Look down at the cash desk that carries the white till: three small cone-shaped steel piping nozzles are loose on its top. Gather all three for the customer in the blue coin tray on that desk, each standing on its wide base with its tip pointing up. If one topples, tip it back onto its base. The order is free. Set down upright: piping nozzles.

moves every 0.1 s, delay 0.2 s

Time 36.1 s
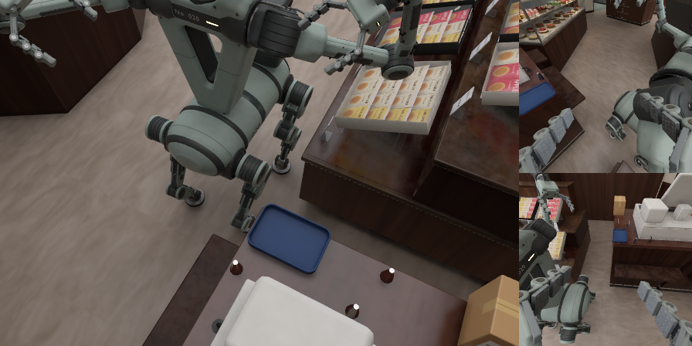C558 R409632408574559468450517415116e335662472 L529648419422558478461481590116e595692458

hold
L501501497500499500500
L502502492501497499494
L505504484502493498500
L508506475504490497488
L511508468505487496500
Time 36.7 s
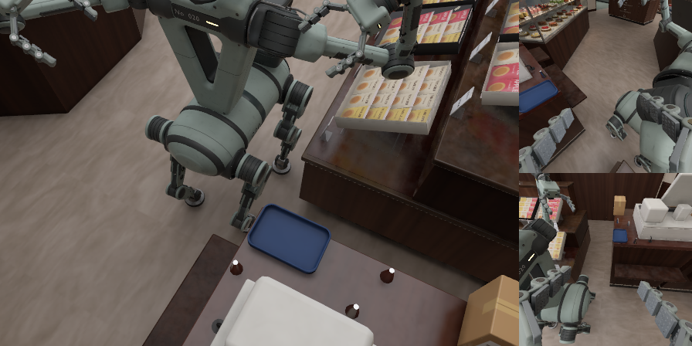C558 R410632408574559468450517415116e335662472 L530649416423559476457481588116e595692458

L512510463505485495487
L512510461505484495500
L513510461505483495494e505486497
L513510461505483495500e505484494
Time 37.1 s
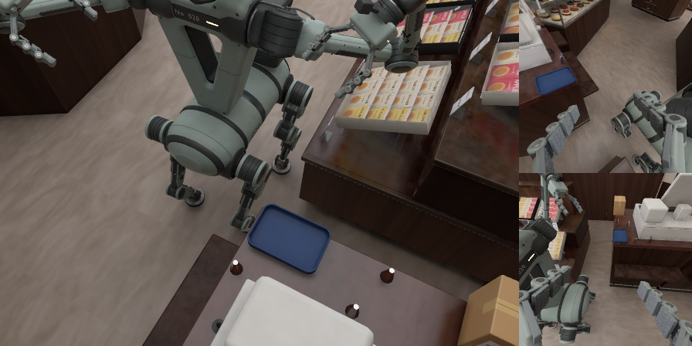C558 R409632408574559468450517415116e335662472 L534652402433566466439477576098e596687459

L513510461505483495493e505482493
L513510461505483494500
L513510461505483494493
L513509461504483495500
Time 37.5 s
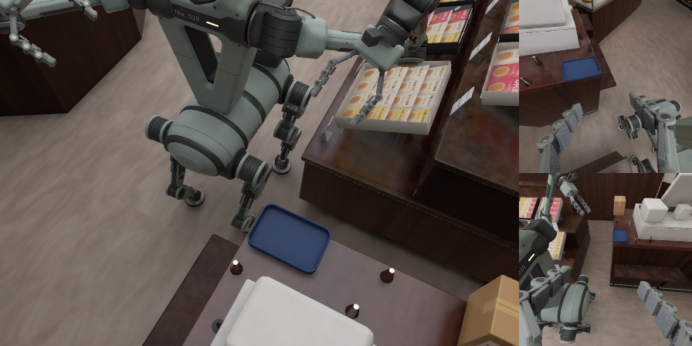C558 R409632408574559468450517415116e335662472 L540657384448574457421477557087e599680456

L513509461504484495494
L513510461505484495500e503482479
L513510461505483495494e501483473
L513510461505483495500
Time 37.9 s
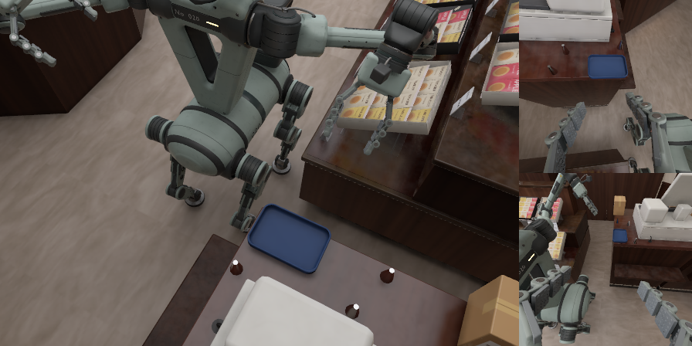C558 R409632408574559468450517415116e335662472 L546661367465581453408480534076e601670450

L513510462504484494493
L513509462504484494500
L513509461505483495494
L513510462505483495500
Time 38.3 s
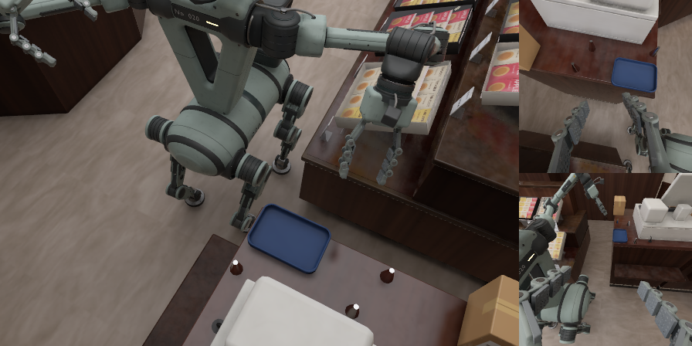C558 R409632408574559468450517415116e335662472 L551666349483587454401486509063e601662438

L512510464505484495492
L511511466504484495500
L510512469504483494500
L510516470504486495500
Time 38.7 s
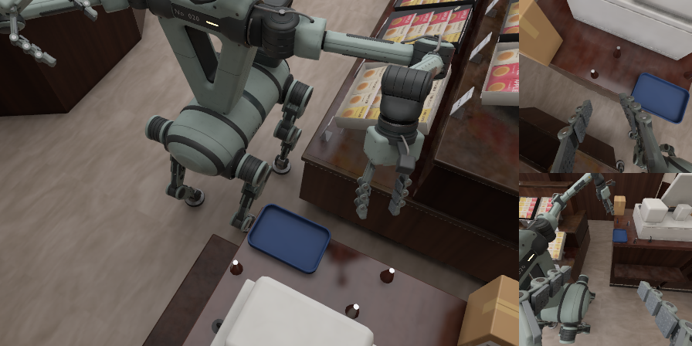C558 R409632408574559468450517415116e335662472 L557670333500592460402493483051e597657421

L510521470502492497500
L509523475501496498500
L506522484500498499500
L503514491
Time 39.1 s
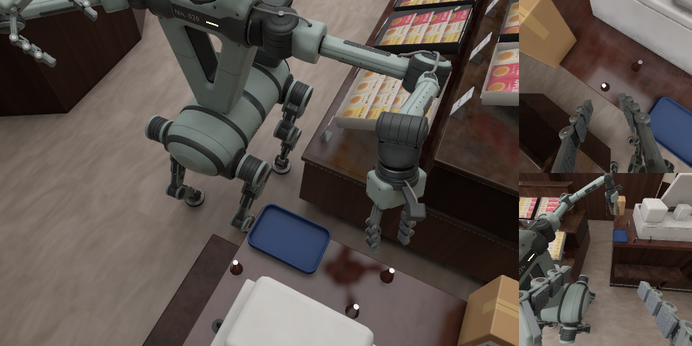C558 R409632408574559468450517415116e335662472 L561678319512593466406500466051e592658408

L501505497
hold
hold
L500501500
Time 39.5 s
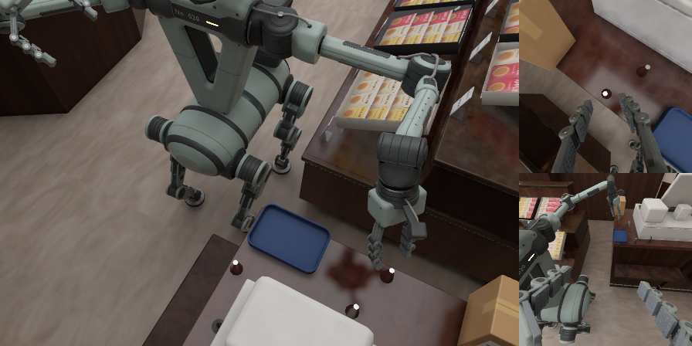C558 R409632408574559468450517415116e335662472 L562683316513593466406500465051e591658407

L501508498
L503515495
L504517494
L503517494
L502515495
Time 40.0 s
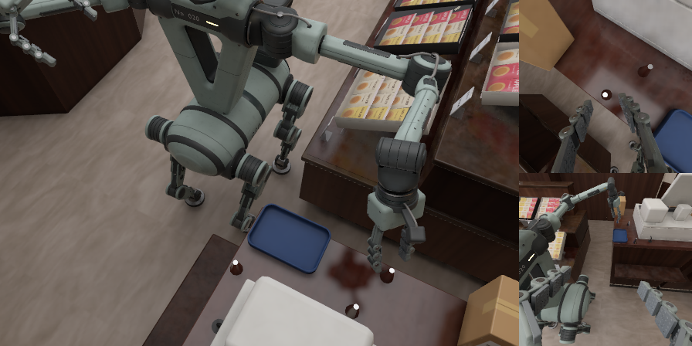C558 R409632408574559468450517415116e335662472 L563687315513593466406500465051e591658408

L502511496
L501506498
hold
hold
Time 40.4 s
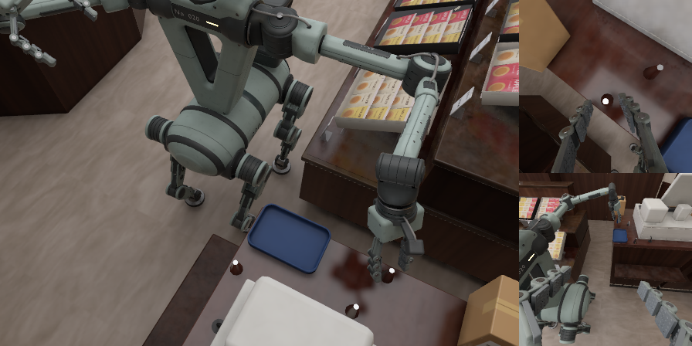C558 R409632408574559468450517415116e335662472 L564693313513593466406500465051e592658408

L500499500500500500460
L500499500500500500460
L500500500500500500460
hold
L500500500500500500464
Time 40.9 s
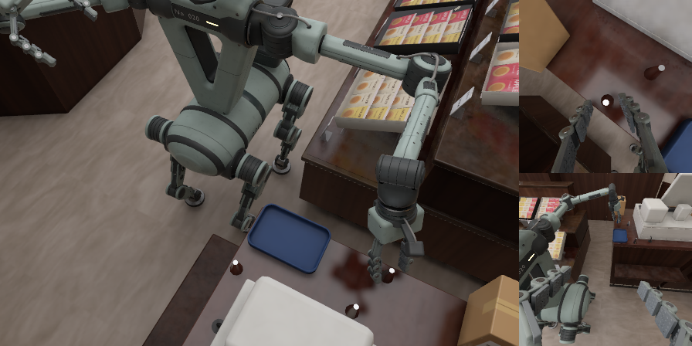C558 R409632408574559468450517415116e335662472 L564694312513593466406500465051e592658408

hold
hold
hold
hold
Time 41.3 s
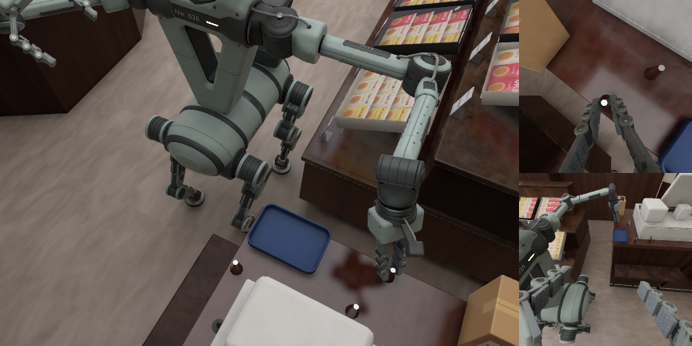C558 R409632408574559468450517415116e335662472 L564694312513593466406500465018e592658408

hold
hold
hold
L500495500
L499489500
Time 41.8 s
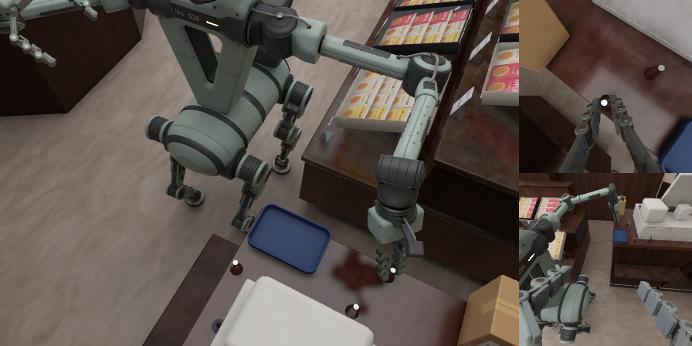C558 R409632408574559468450517415116e335662472 L564694312513593466406500465018e592658408

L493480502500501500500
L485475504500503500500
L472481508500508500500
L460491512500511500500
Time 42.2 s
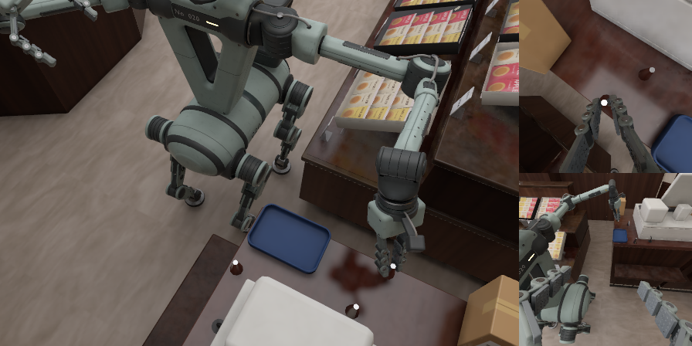C558 R410632408574559468450517415116e335662472 L562687313512593465406500466018e591658407

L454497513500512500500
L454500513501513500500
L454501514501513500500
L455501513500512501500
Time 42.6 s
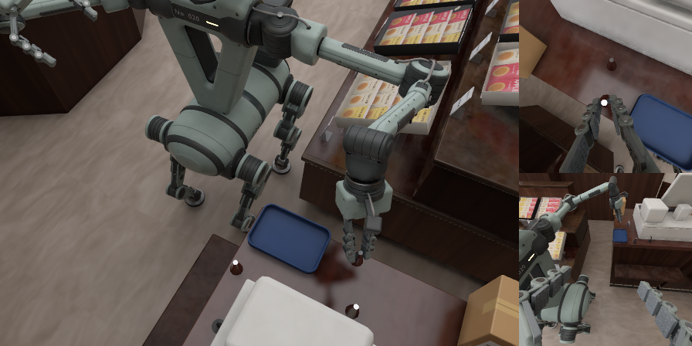C558 R409632408574559468450517415116e335662472 L544683319507593463402501482018e589658404

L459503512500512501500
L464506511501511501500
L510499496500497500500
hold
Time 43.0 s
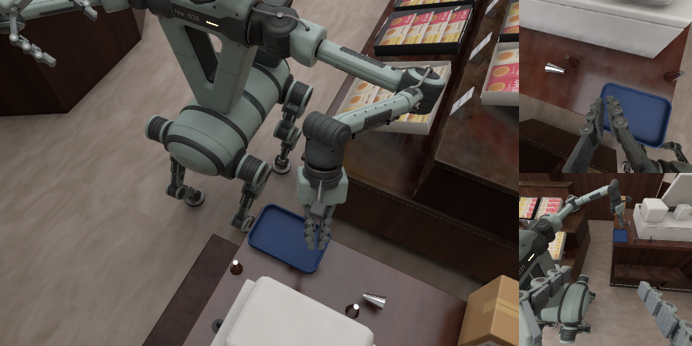C558 R409632408574559468450517415116e335662472 L525684325500593463400501501007e586659399

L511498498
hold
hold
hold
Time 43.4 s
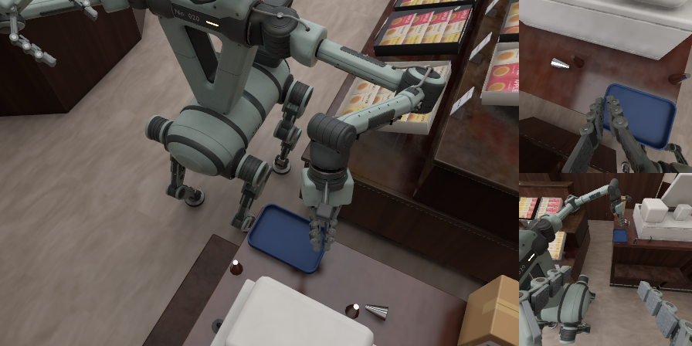C558 R409632408574559468450517415116e335662472 L529683323502593463400501497007e586659399

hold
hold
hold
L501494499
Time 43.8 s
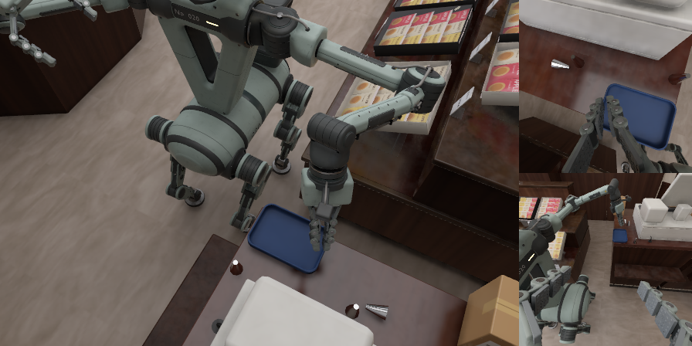C558 R409632408574559468450517415116e335662472 L530683323502593463400501497007e586659399

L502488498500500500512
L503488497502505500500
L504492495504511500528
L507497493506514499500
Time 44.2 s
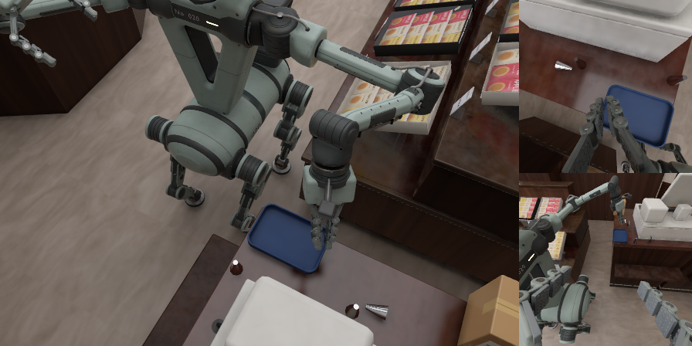C558 R409632408574559468450517415116e335662472 L530680323501593463400501498007e586659398

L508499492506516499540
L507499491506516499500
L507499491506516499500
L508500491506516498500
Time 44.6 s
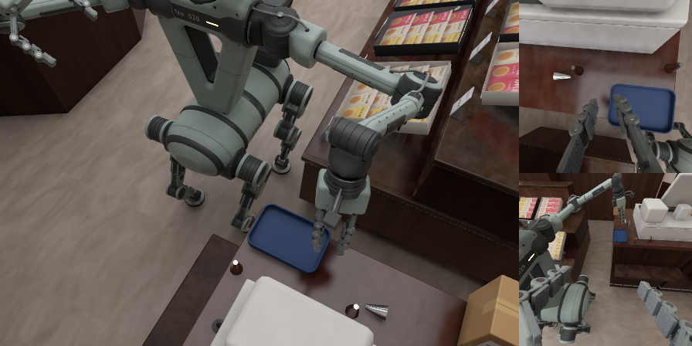C558 R409632408574559468450517415116e335662472 L533679319495596472402501520037e584660396

L508500492506516497500
L507500492506517497500
L507500491506517497500
L507500491505516496500
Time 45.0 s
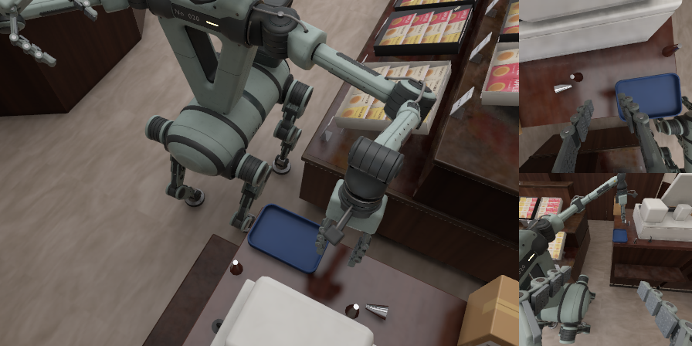C558 R409632408574559468450517415116e335662472 L537678315492598483410500544048e579660390

Re499500500 L507500491505516495500e488495488
Re499500500 L507500491505516495500e489489490
L507500491504516495500e491484493
L507500492504516495500e492484495
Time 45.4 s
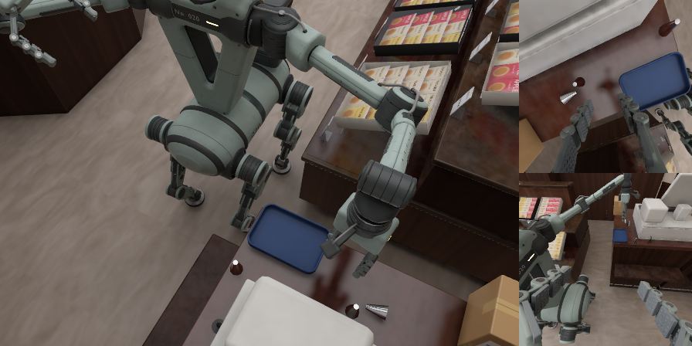C558 R409632408574559468450517415116e335662472 L540678311495600494425500566048e573659384

L506500492504516495500e490485493
L507500492503516495500e491487494
L507499492503516494500e490488494
L507500492503516494500e489491493
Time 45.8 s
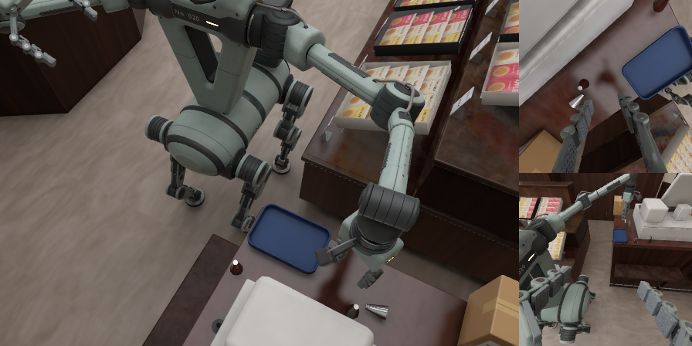C558 R409632408574559468450517415116e335662472 L543678307502600501444500583048e569652380

L505500492502516494500e490493493
L506500492502516494500e492494496
L506500493501517493500
L506500493501517493500
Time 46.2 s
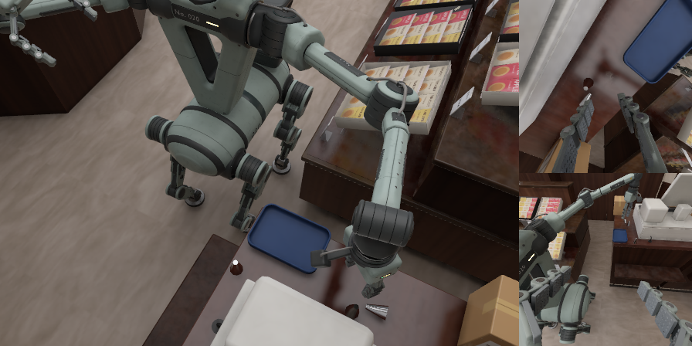C558 R409632408574559468450517415116e335662472 L546678304512599504466500594048e564648377

L506501493501516493500
L507501492501516493500
L506500492500516494500
L506500493500516494500
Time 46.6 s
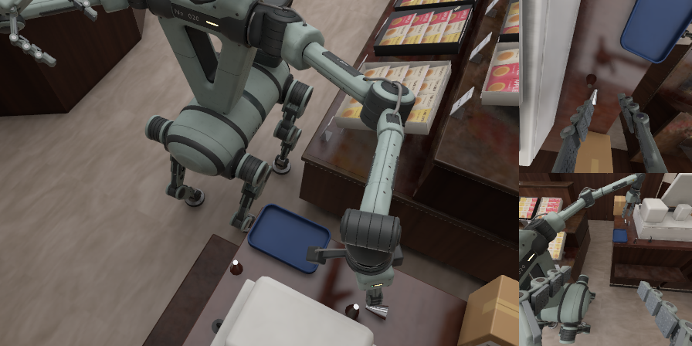C558 R409632408574559468450517415116e335662472 L548679301523597502492500600048e561646376

L507500494499516493500
L506501494498516493500
L506502494499516494500
L506504494499515495500
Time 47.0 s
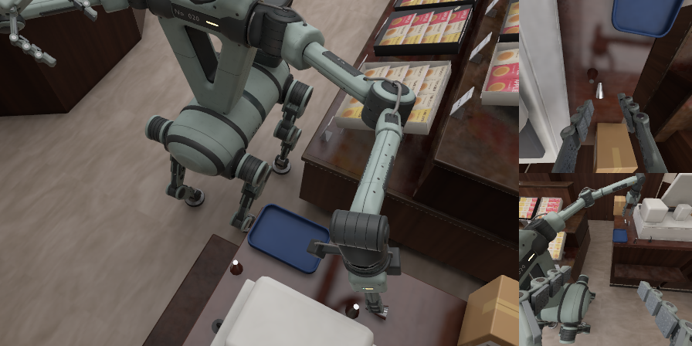C558 R409632408574559468450517415116e335662472 L551679297532594494517501599048e562646376

L504506495499512495500
L503510497499507497500
L501512499
L501508500
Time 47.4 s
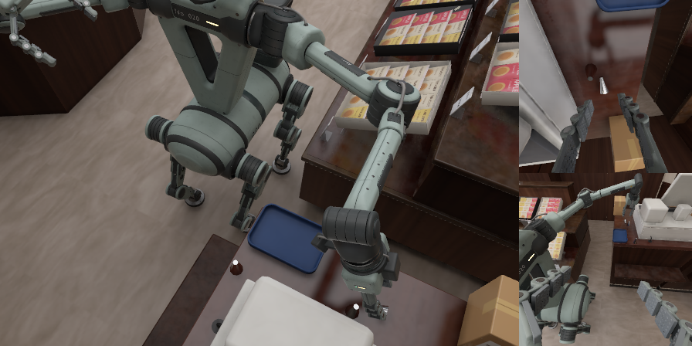C558 R409632408574559468450517415116e335662472 L553681295538591485537500593048e565648378

hold
L500500500
hold
L500501500
L501504500
L502509499
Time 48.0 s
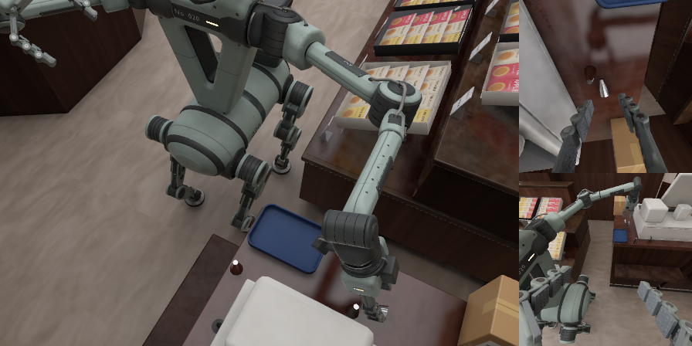C558 R409632408574559468450517415116e335662472 L554684295538591484538500593048e566649379

L503516499
L503520499
L502519499500501500500
L501515499
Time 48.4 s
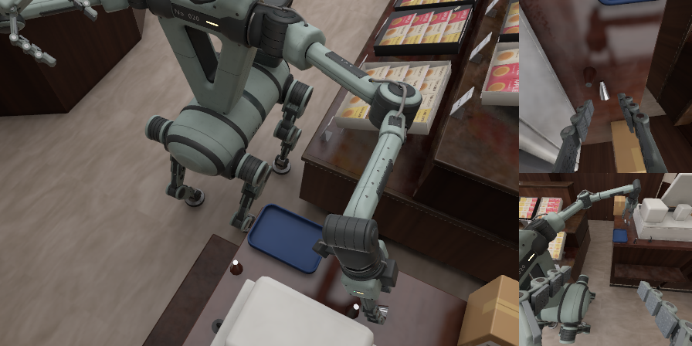C558 R409632408574559468450517415116e335662472 L554688295538591485537500593048e567651379

L501511500
L501508500
L500505500
hold
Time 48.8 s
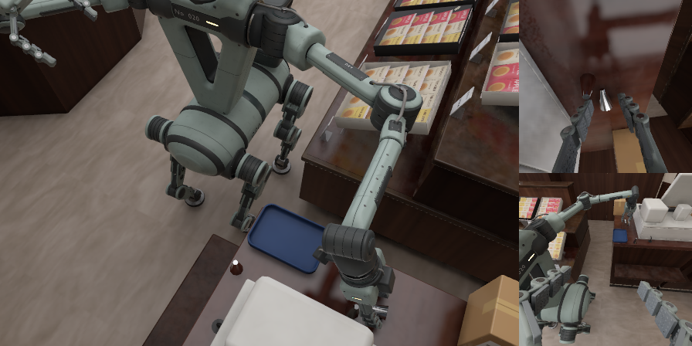C558 R409632408574559468450517415116e335662472 L555695294538591484538500592048e568653380

hold
L500499500500500500460
hold
hold
hold
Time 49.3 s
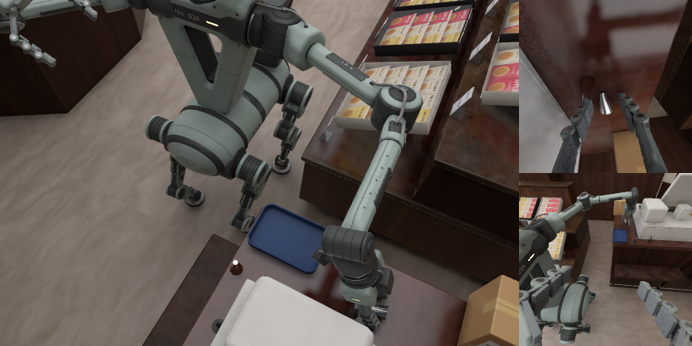C558 R409632408574559468450517415116e335662472 L555696294537591484538500592048e568653380

hold
hold
hold
hold
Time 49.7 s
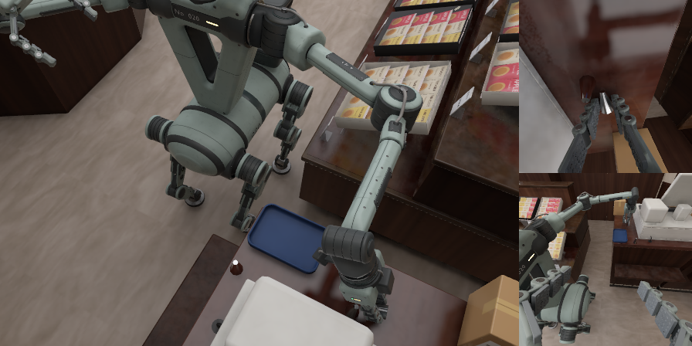C558 R409632408574559468450517415116e335662472 L555696294537591484538500592023e568653380

hold
hold
hold
L500501499500500500500
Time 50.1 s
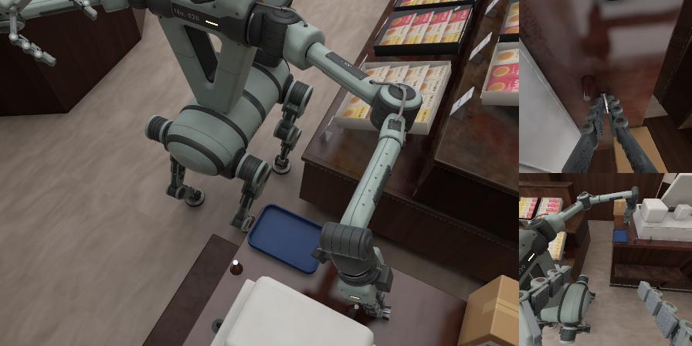C558 R409632408574559468450517415116e335662472 L554694294538591484538501592007e568653380

hold
hold
L501502500
hold
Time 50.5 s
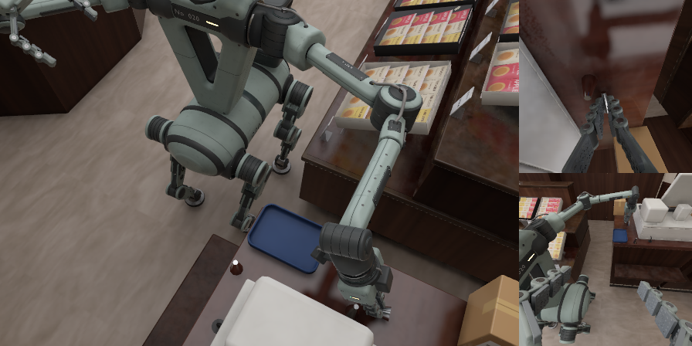C558 R409632408574559468450517415116e335662472 L554694294538591484538501592007e568653380

L501502500500500500540
L501502500500500500540
L501502500501500500540
L501502500501500500540
L500502500500500500539
L500500500
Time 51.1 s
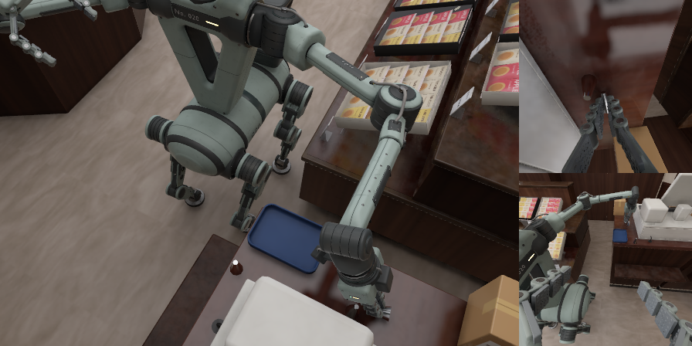C558 R409632408574559468450517415116e335662472 L554694294538591484538501592009e568653380

hold
hold
hold
hold
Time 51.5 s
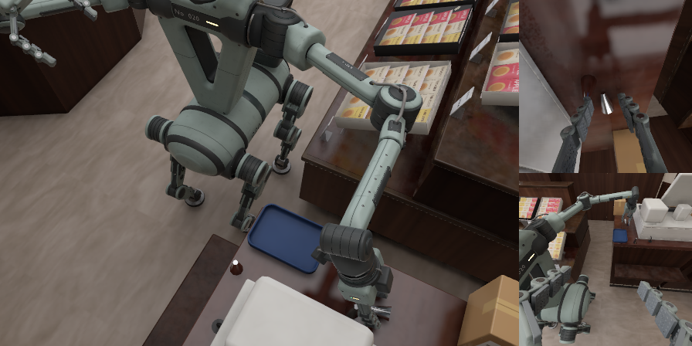C558 R409632408574559468450517415116e335662472 L555695294538591484538501592048e568653380

L501501499501500502500
L502502499502500505500
L504504499503500507500
L505505498504499509500
L504504498503499508500
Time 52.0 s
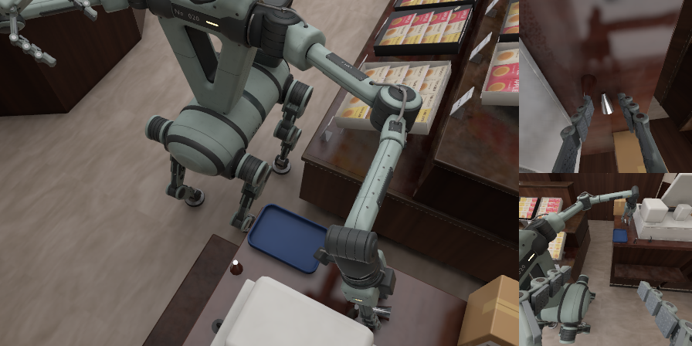C558 R409632408574559468450517415116e335662472 L555695294535593485538500592048e568653380

L503503499502500505500
hold
hold
L500501499500500500470
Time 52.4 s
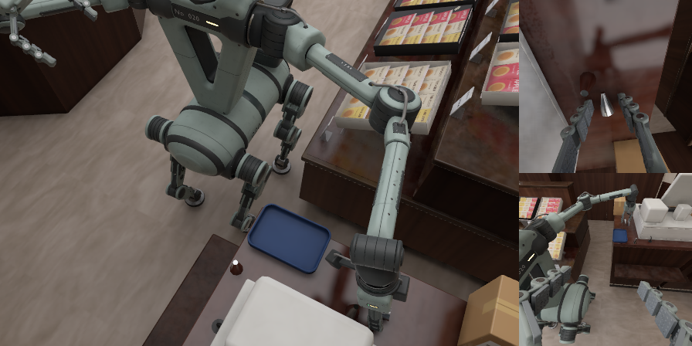C558 R409632408574559468450517415116e335662472 L557697293524597490538500593048e567653379

hold
hold
hold
hold
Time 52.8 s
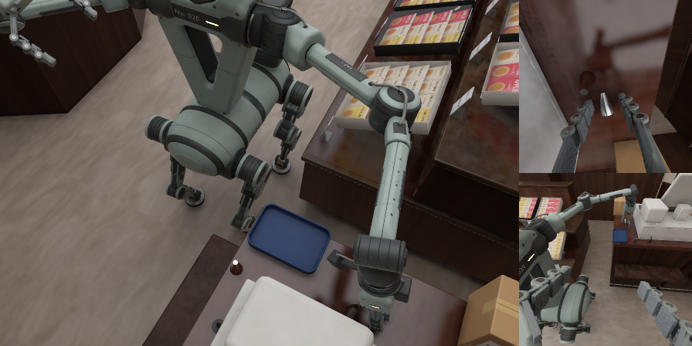C558 R409632408574559468450517415116e335662472 L557697293523597490538500593047e567653379

hold
hold
hold
L500501501500500500494
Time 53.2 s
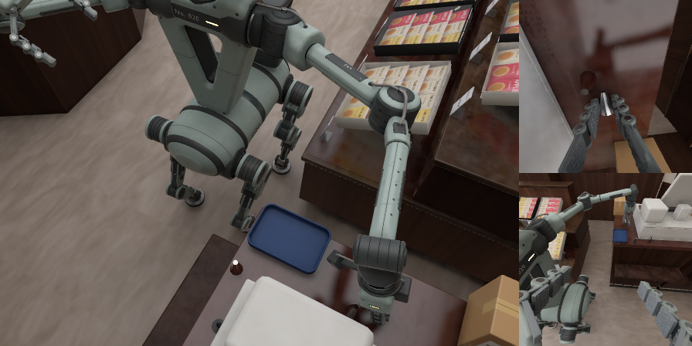C558 R409632408574559468450517415116e335662472 L557697293524597490538500593023e567653379

hold
hold
hold
hold
hold
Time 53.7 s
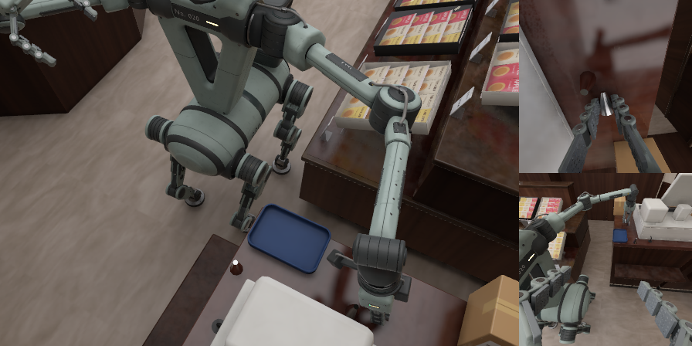C558 R409632408574559468450517415116e335662472 L557697293524597490538500593023e568653379

L500495500
L500487500
L500473500
L499462500
L497461502501498502500
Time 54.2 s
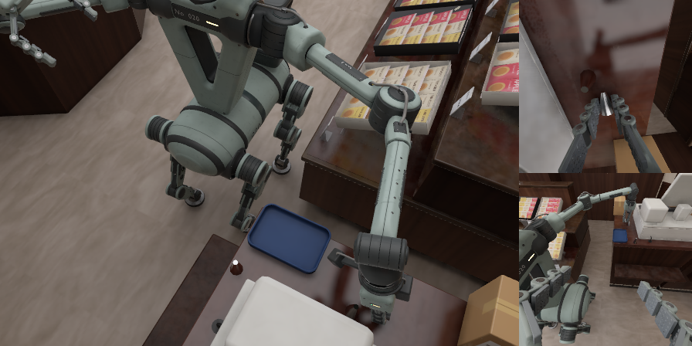C558 R410632408574559468450517415116e335662472 L557694293523597490538500593023e567652379

L494467505502496505500
L490480508503494510500
L487492510504492513500
L486499510505491514500
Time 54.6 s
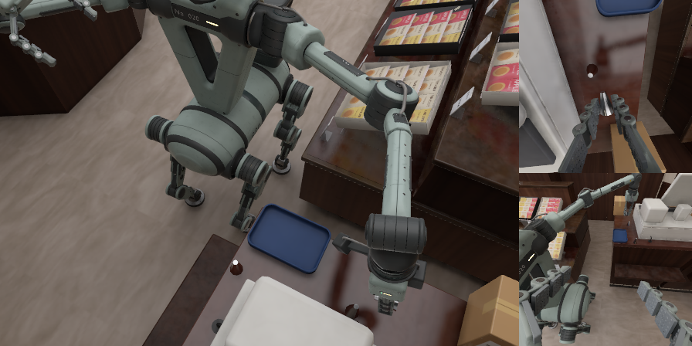C558 R409632408574559468450517415116e335662472 L556678294519598492535501594023e563647377

L485501510504490514500
L485501511503490515500
L485500512502491515500
L486500512502491515500
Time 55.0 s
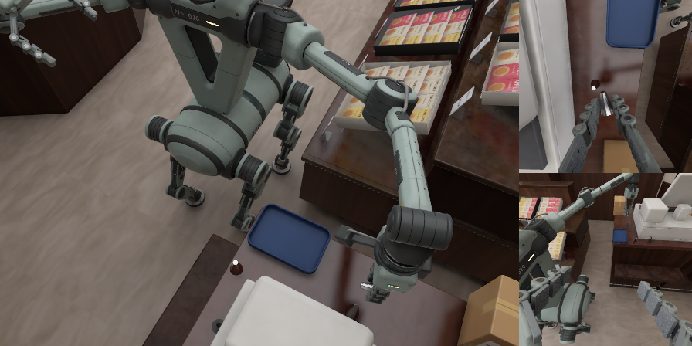C558 R409632408574559468450517415116e335662472 L549676299499600500522501598023e563647377

L485501512502491515500
L485501512502491515500
L486501512501491516500
L486501512500491516500
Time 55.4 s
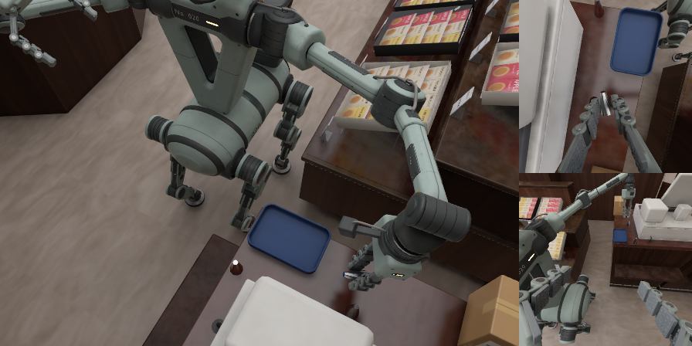C558 R409632408574559468450517415116e335662472 L543676304477597501507501600023e569650381

L485501513499491515500
L485501513499491515500
L485501513498490516500
L485501513497491516500
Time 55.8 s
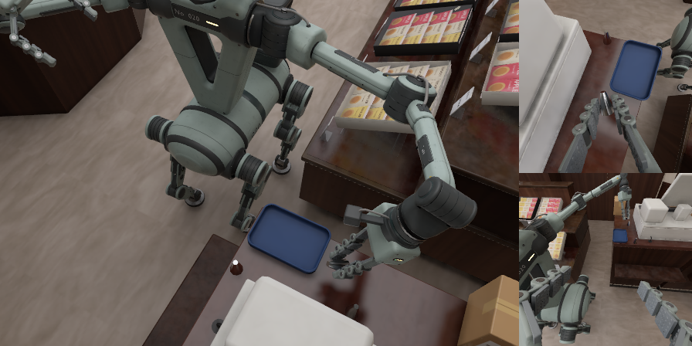C558 R409632408574559468450517415116e335662472 L536677310455589496493501600023e578655389

L485501513497491515500
L484502513497491515500
L484502513496491515500
L485503514496491515500
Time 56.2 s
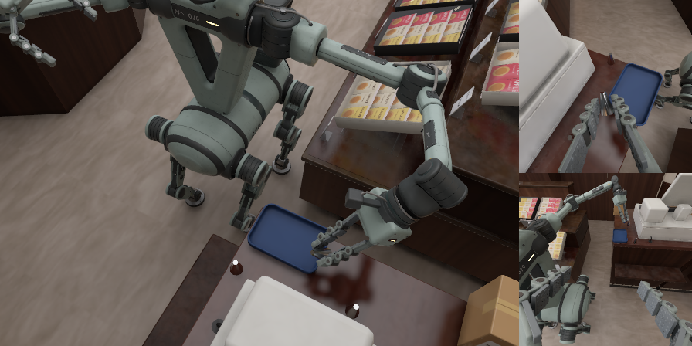C558 R409632408574559468450517415116e335662472 L529677316437576485478501598023e588659403

Re501500500 L484502514495491515500e514506536
Re501500500 L484503514494491515500e512508535
L484503513494491514500
L483502513493491514500
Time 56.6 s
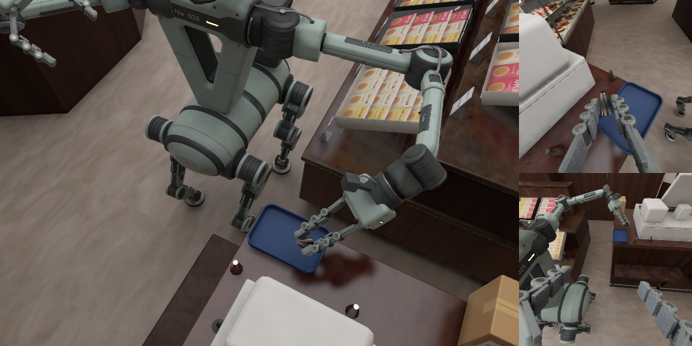C558 R410632408574559468450517415116e335662472 L522678322425559471464500593023e596660418

L483503514493491513500
L485505513492491513500
L486507512492491512500
L489516510495494509500
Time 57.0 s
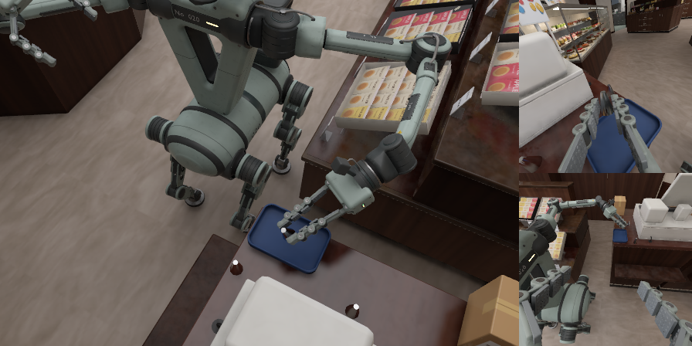C558 R409632408574559468450517415116e335662472 L514679328420539455451500587023e600663433

L492525507497497505500
L495523503
L498516502e499511502
L500509501e499505500
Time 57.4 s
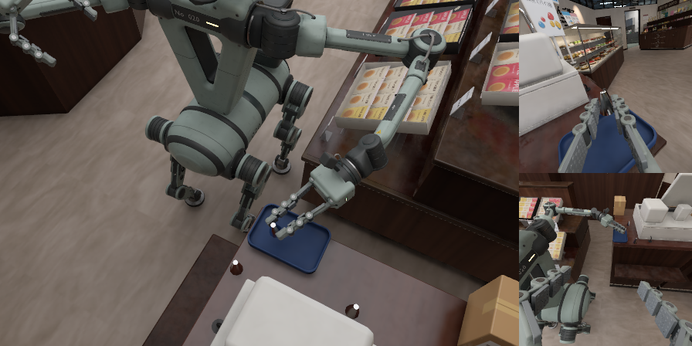C558 R409632408574559468450517415116e335662472 L509686332420523444443500582023e600668440

hold
hold
hold
L500505500
